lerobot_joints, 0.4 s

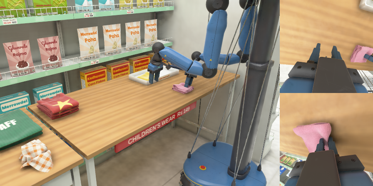R joints -35 -10 104 17 -81 38, 330 36 820, 3 38 -93, -7 -92 -38, 18. L joints 28 -5 122 10 -109 -26, 395 343 933, 21 -7 -98, -3 -100 7, 40. Torso joints 737. Base. Camera -518 1423 1454, 64 -66 -40, -72 -69 -1
{"right_j1.pos": -34.6, "right_j2.pos": -9.6, "right_j3.pos": 104.2, "right_j4.pos": 17.2, "right_j5.pos": -80.6, "right_j6.pos": 38.3, "right_grip.pos": 19, "left_j1.pos": 28.2, "left_j2.pos": -4.8, "left_j3.pos": 122.3, "left_j4.pos": 10.0, "left_j5.pos": -108.6, "left_j6.pos": -25.7, "left_grip.pos": 43, "t1.pos": 737.3, "forward.pos": 0.0, "left.pos": 0.0, "turn_left.pos": 0.0}

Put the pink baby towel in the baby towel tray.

{"right_j1.pos": -34.2, "right_j2.pos": -10.0, "right_j3.pos": 103.9, "right_j4.pos": 18.6, "right_j5.pos": -79.0, "right_j6.pos": 37.5, "right_grip.pos": 8, "left_j1.pos": 28.2, "left_j2.pos": -4.7, "left_j3.pos": 122.2, "left_j4.pos": 10.0, "left_j5.pos": -108.6, "left_j6.pos": -25.7, "left_grip.pos": 43, "t1.pos": 737.1, "forward.pos": 0.0, "left.pos": 0.2, "turn_left.pos": 0.0}
